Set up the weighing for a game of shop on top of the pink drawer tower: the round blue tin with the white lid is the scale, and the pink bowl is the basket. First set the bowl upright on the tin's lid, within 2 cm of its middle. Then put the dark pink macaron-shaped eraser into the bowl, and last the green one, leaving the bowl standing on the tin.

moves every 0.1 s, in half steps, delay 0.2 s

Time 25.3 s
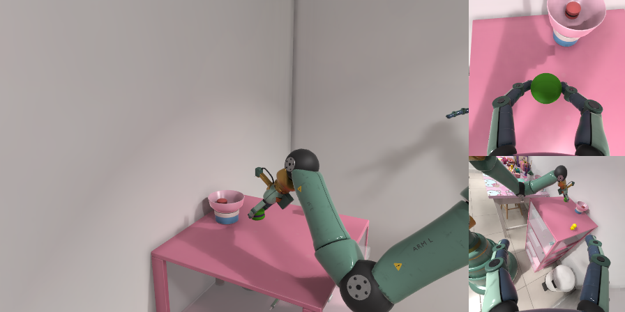C516 R637546467417542463449469580083t500450596i500549597e707571452 L510588450454579540566501575026t500518596i500481597e552589386

L457472577489506488500t500492498i500511497
L461480569491506489500t500491497i500513496
L469490557491504489500t500490497i500515496
L479506540492504491500t500489497i500516495
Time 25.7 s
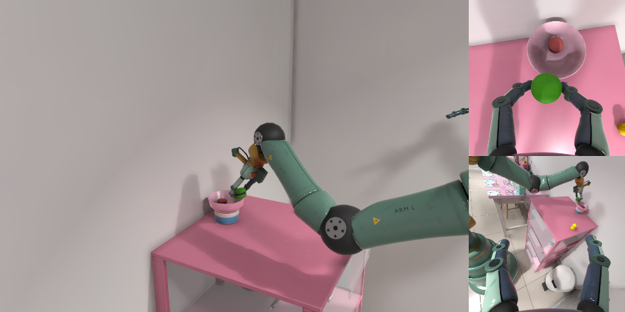C516 R637546467417542463449469580083t500450596i500549597e707571452 L502583465463586535569500572026t500519597i500481597e549577400

L487518524495504493500t500488496i500518494
L494514510t500490497i500515495
Lt500494498i500510497
Lt500495499i500508498
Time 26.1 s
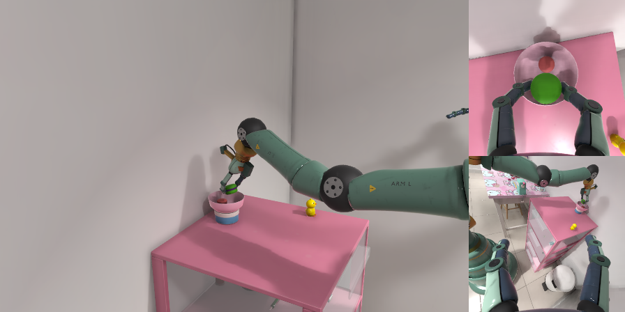C516 R637546467417542463449469580083t500450596i500549597e707571452 L497585473469590532571499570026t500518596i500481597e551562412

hold
hold
hold
L505498494
hold
